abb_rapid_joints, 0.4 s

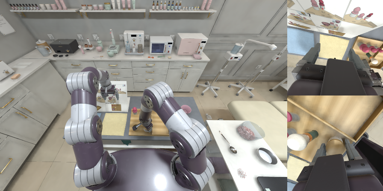R joints -35 31 28 111 -49 11 133, 346 -25 57, 12 -9 -99, -76 -65 -3, 63. L joints 9 38 9 80 0 53 -9, 530 265 203, 0 0 -100, 0 -100 0, 94. Torso joints 788. Base. Head 0 48. Camera 22 1 803, 67 0 -75, 0 -100 0
T_ROB_R: MoveAbsJ [-35.5,31.0,28.3,110.9,-49.0,11.0,133.1], vmax, fine, tool0;
T_ROB_R: g_MoveTo 63.2;
T_ROB_L: MoveAbsJ [9.2,37.6,8.9,80.0,0.0,53.5,-9.2], vmax, fine, tool0;
T_ROB_L: g_MoveTo 94.0;
Set_torso [788.4];
Set_base [0.0,0.0,0.0];
Set_head [0.1,48.1];

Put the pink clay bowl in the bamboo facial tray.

T_ROB_R: MoveAbsJ [-32.8,30.9,18.1,118.6,-39.9,12.9,119.2], vmax, fine, tool0;
